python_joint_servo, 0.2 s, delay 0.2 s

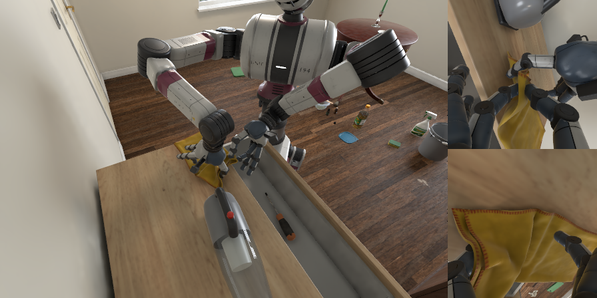R joints 104 28 72 94 -80 -91 164, 510 -161 211, -13 -21 -97, -17 -96 23, 86, tips 0 -52 145, 23 103 129, 0 52 147, -23 101 131. L joints 119 0 47 133 13 73 110, 463 -79 252, 77 -48 -43, 8 -59 81, 0, tips 0 11 146, 23 -78 145, 0 -7 148, -23 -77 145. Torso joints 242. Camera 962 45 826, -65 -21 -73, -31 95 0
right.servo_j([1.808, 0.484, 1.252, 1.635, -1.388, -1.581, 2.854])
right.gripper.move(0.086)
right.move_thumb(0.000, -0.052, 0.145)
right.move_index(0.023, 0.103, 0.129)
right.move_middle(0.000, 0.052, 0.147)
right.move_ring(-0.023, 0.101, 0.131)
left.servo_j([2.084, -0.001, 0.823, 2.313, 0.218, 1.278, 1.914])
left.gripper.move(0.000)
left.move_thumb(0.000, 0.011, 0.146)
left.move_index(0.023, -0.078, 0.145)
left.move_middle(0.000, -0.007, 0.148)
left.move_ring(-0.023, -0.077, 0.145)
torso.move(0.242)

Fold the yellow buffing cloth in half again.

right.servo_j([1.805, 0.490, 1.263, 1.621, -1.415, -1.588, 2.838])
right.gripper.move(0.088)
right.move_thumb(0.000, -0.053, 0.145)
right.move_middle(0.000, 0.051, 0.147)
right.move_ring(-0.023, 0.103, 0.129)
left.servo_j([2.084, -0.002, 0.823, 2.312, 0.219, 1.276, 1.914])
left.move_thumb(0.000, -0.006, 0.138)
left.move_index(0.023, -0.077, 0.145)
left.move_middle(0.000, 0.019, 0.135)
